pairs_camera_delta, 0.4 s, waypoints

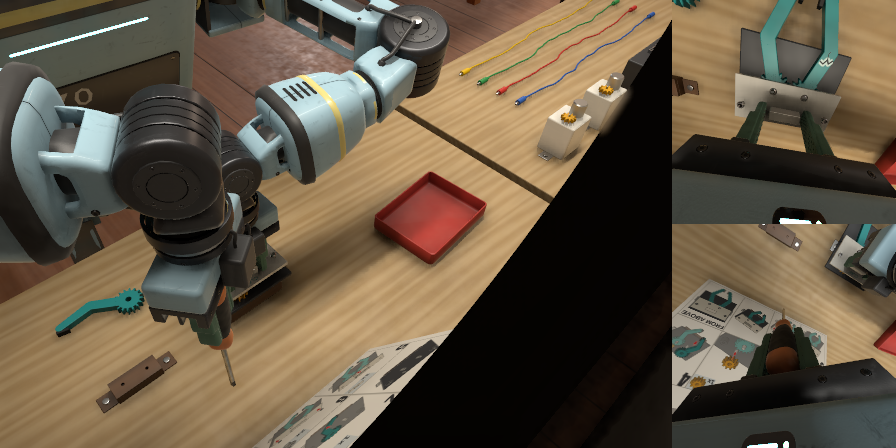R -118 92 509, -2 68 73, 14 -72 67, 29. L -138 72 779, -2 68 74, 74 -49 46, 48. Base. Camera 688, 2 -68 -74

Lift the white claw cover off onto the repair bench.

R: position x=+0 y=+0 z=+0 grip=-29 | L: position x=+0 y=+0 z=+0 rotation rx=+0.0 ry=-0.3 rz=-0.4 grip=-19
